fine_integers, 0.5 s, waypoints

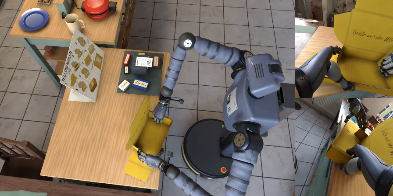R 481 27 886, 1 1 -100, 27 96 1, 16, tips 16 36 123, 21 65 125, 4 67 125, -12 65 122, -27 66 110. L 525 243 926, 17 -72 -67, -98 -15 -9, 96, tips 15 23 117, 20 -117 117, 3 -117 119, -12 -118 115, -28 -114 95. Base. Camera 472 550 2304, 8 -42 -90, -99 -13 -3
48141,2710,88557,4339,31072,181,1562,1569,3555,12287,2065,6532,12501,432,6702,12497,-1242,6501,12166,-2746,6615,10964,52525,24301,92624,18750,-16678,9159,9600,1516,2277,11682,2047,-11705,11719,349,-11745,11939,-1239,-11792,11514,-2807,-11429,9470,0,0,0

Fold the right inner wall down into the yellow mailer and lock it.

48125,2536,89298,3804,31131,171,0,1744,6007,11326,2007,4735,11901,432,5767,12161,-1244,5962,12001,-2745,6307,10964,52519,24287,92394,18773,-16610,9044,9600,1516,2377,11682,1947,-11505,11819,449,-11745,11839,-1244,-11790,11518,-2769,-11503,9434,3,0,2
